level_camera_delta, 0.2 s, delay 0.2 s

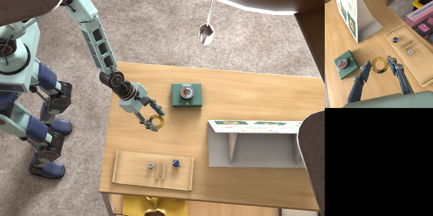R 1 1880 777, 55 81 -22, -36 0 -93, 58. Camera 2807, 1 92 40, 100 -1 0

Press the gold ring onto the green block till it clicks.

R539500549500562500487
